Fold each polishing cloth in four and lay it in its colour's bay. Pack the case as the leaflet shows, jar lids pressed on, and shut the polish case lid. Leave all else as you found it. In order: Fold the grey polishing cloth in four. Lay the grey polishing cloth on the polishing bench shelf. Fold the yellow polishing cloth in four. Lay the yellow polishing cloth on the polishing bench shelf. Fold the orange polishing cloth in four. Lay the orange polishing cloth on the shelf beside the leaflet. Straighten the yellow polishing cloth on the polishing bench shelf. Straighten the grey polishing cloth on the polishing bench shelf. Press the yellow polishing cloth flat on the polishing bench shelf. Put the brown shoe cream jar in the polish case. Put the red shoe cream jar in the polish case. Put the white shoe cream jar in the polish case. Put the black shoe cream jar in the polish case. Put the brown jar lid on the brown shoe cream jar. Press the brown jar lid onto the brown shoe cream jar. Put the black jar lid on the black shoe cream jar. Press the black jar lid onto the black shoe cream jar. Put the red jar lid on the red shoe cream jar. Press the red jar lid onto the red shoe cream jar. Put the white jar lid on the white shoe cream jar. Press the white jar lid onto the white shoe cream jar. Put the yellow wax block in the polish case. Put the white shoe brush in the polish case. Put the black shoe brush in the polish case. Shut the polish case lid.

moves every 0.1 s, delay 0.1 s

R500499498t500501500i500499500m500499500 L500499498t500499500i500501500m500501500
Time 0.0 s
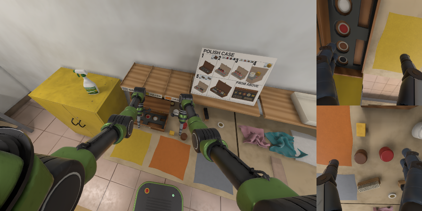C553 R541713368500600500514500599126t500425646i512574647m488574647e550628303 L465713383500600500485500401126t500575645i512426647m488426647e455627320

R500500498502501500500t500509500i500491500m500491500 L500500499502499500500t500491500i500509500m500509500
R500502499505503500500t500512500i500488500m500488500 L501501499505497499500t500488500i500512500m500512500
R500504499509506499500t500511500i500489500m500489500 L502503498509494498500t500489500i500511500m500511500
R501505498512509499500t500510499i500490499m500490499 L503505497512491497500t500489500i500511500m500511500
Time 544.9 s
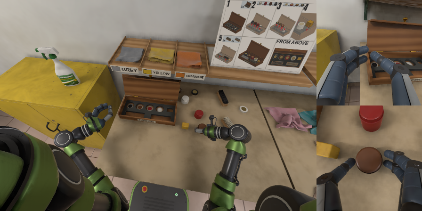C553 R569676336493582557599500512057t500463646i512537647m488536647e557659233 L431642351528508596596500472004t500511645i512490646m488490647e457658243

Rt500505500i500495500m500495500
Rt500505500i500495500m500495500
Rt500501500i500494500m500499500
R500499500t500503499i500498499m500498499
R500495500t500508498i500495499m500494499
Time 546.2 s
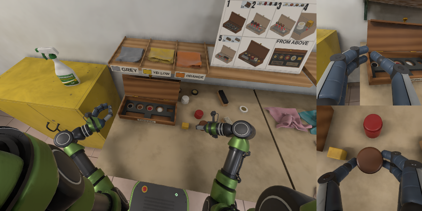C553 R568666336494582557599500512046t500469645i512532647m488532647e558659236 L431642351528508596596500472004t500511645i512490646m488490647e457658243

R483484504
R472480508501498500500
R464477511501497500500
R458478511
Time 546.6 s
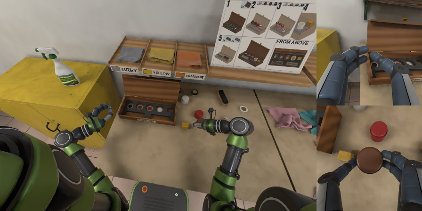C553 R562661338493582557599499513046t500469645i512532647m488532647e559659239 L431642351528508596596500472004t500511645i512490646m488490647e457658243

R456480510500496500500
R455485510500496501500
R454490511500495501500
R452495512500495501500
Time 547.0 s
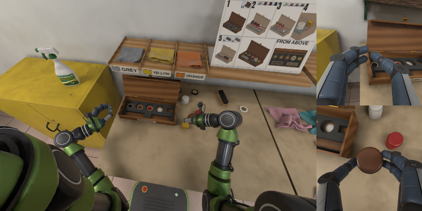C553 R550655341491582556599499516046t500469645i512532647m488532647e559659243 L431642351528508596596500472004t500511645i512490646m488490647e457658243

R450498513501495500500
R450500514501495500500
R450500514501495500500
R450500513500495501500
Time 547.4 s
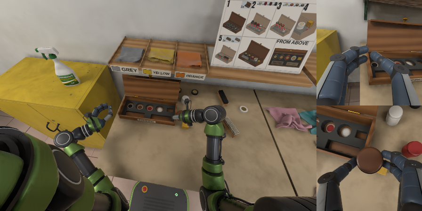C553 R534654346488582556598499521046t500469645i512532647m488532647e558658248 L431642351528508596596500472004t500511645i512490646m488490647e457658243

R450499513500495501500
R451500513500495501500
R451500514500496501500
R452501514500496500500
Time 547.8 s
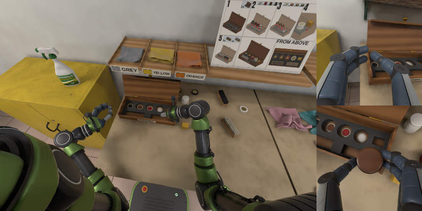C553 R516655351485582555596500527046t500469645i512532647m488532647e555657254 L431642351528508596596500472004t500511645i512490646m488490647e457658243

R451502514501496500500
R451503514501496500500
R451505513501496501500
R452506514500496501500
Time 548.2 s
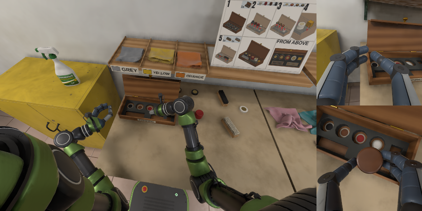C553 R500656356483582554595499531046t500469645i512532647m488532647e550655261 L431642351528508596596500472004t500511645i512490646m488490647e457658243

R452507515500496501500
R452507515500496500500
R453507515501496500500
R460505512
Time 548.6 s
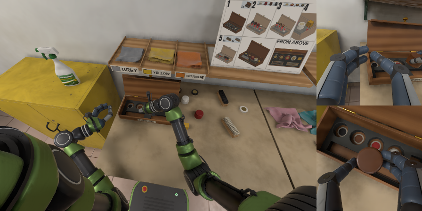C553 R484658361481582553594499535046t500469645i512532647m488532647e544653267 L431642351528508596596500472004t500511645i512490646m488490647e457658243

R470504508
R483502504500499501500
R492500502500499501500
hold
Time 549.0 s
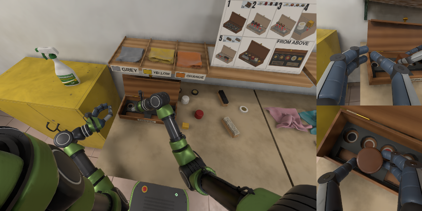C553 R475660364479582553593499537046t500469645i512532647m488532647e539650271 L431642351528508596596500472004t500511645i512490646m488490647e457658243

hold
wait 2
R500499502
R499500506
R498502511
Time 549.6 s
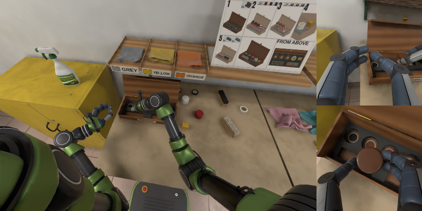C553 R474660365479582553593500537046t500469645i512532647m488532647e539650272 L431642351528508596596500472004t500511645i512490646m488490647e457658243

R497503514
R496503516
R495503516
R495503515
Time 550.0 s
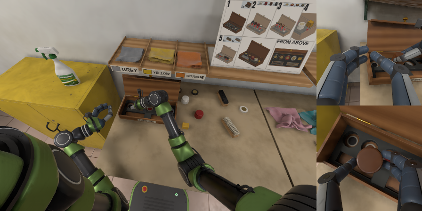C553 R473661369479582553593500537046t500469645i512532647m488532647e538648275 L431642351528508596596500472004t500511645i512490646m488490647e457658243

R495504515
R496506514
R496507513
R497511510
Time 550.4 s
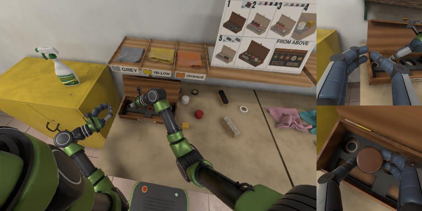C553 R471663374479582553593500537046t500469645i512532647m488532647e536646279 L431642351528508596596500472004t500511645i512490646m488490647e457658243

R497513508
R498512506
R499509503
R500505502
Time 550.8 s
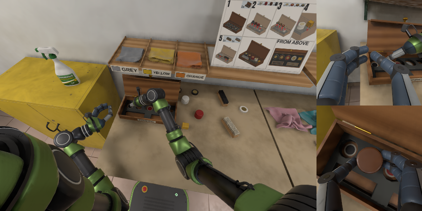C553 R470667377479582553593500537046t500469645i512532647m488532647e536645280 L431642351528508596596500472004t500511645i512490646m488490647e457658242

hold
hold
hold
hold
hold
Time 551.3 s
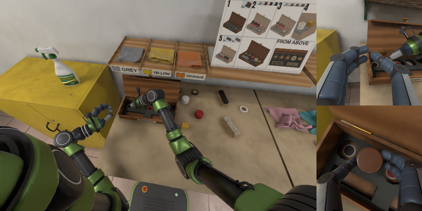C553 R469669378479582553593500537046t500469645i512532647m488532647e535645280 L431642351528508596596500472004t500511645i512490646m488490647e457658242

R500501499
R500502499
R499503499
R499503499
R500503499
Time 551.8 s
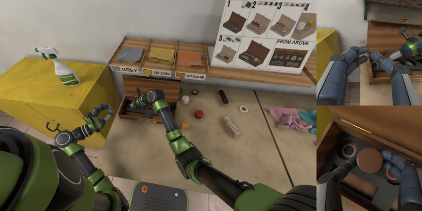C553 R469670378479582553593500537046t500469645i512532647m488532647e535645280 L431642351528508596596500472004t500511645i512490646m488490647e457658242

R500502499
R501503499
R501503500
R501504499
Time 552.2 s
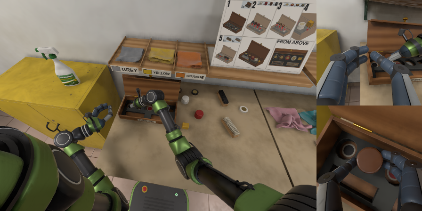C553 R469671378479582553593500537046t500469645i512532647m488532647e535645280 L431642351528508596596500472004t500511645i512490646m488490647e457658242

R501504499
R501503499
R501502499
R501501499
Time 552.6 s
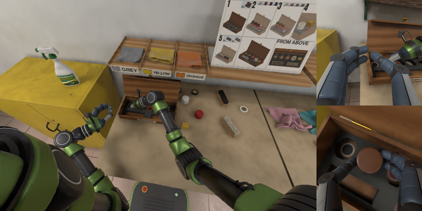C553 R469672378479582553593500537046t500469645i512532647m488532647e536645280 L431642351528508596596500472004t500511645i512490646m488490647e457658243

R501500499
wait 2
Rt500506499i500494499m500494499
Rt500501500i500499500m500499500
Rt500498500i500502500m500502500
Rt500498500i500503500m500503500
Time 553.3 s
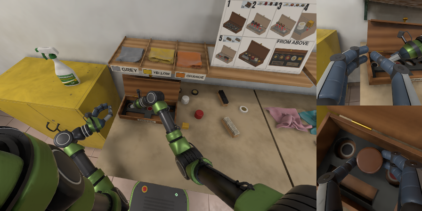C553 R469673378479582553593500537047t500468645i512532647m488532647e536645280 L431642351528508596596500472004t500511645i512490646m488490647e457658243

Rt500497500i500504500m500504500
Rt500497500i500504500m500504500
Rt500497500i500503500
Ri500501500
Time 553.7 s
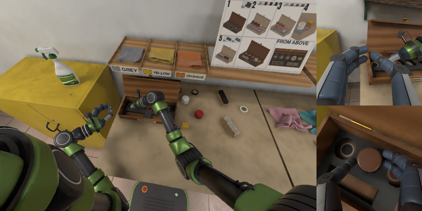C553 R469673378479582553593500537054t500465645i512536647m488536647e536645280 L431642351528508596596500472004t500511645i512490646m488490647e457658243

Rt500498500
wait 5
R501495499
R500491499
R500486498
R500483498
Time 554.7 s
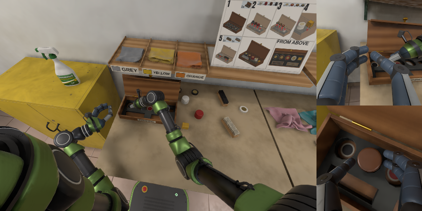C553 R469672378479582553593500537058t500462645i512537647m488537647e536645280 L431642351528508596596500472004t500511645i512490646m488490647e457658243

R500480497
R500480497
R500482497
R500487498
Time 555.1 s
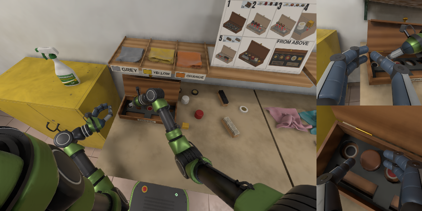C553 R469667378479582553593500537058t500462645i512537647m488537647e535644281 L431642351528508596596500472004t500511645i512490646m488490647e457658243

R500492498
hold
hold
hold
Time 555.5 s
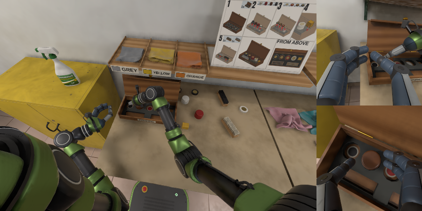C553 R469663378479582553593500537058t500462645i512537647m488537647e535644281 L431642351528508596596500472004t500511645i512490646m488490647e457658243

hold
R510495495t500491500i500508500m500508500
R520491490500501500500t500486500i500514500m500514500
R533488484500502500500
R543486480500503500500
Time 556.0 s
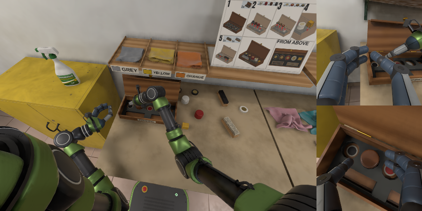C553 R471662377479582553593500537070t500455646i512543647m488543647e536645280 L431642351528508596596500472004t500511645i512490646m488490647e457658242

R549486480500503500500
R552487482500504500500
R553491484500504500500
R554495486500504500500
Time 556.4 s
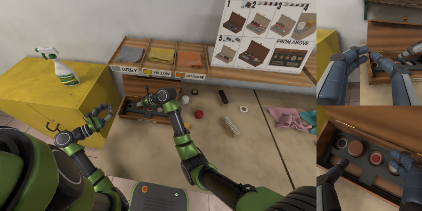C553 R485658371480582554594500534085t500448645i512551647m488551647e542649275 L431642351528508596596500472004t500511645i512490646m488490647e457658243

R556497488500504499500
R558498489500505499500
R559499490500505499500
R559500489500505500500
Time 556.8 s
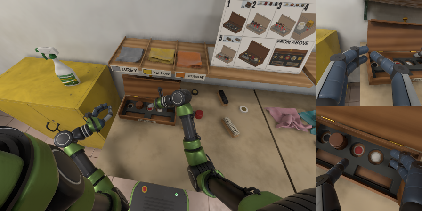C553 R501657368483582555595500531085t500448645i512551647m488551647e549653269 L431642351528508596596500472004t500511645i512490646m488490647e457658243

R558500490500505500500
R558501491500505500500
R557501491500505499500
R557501491500505500500
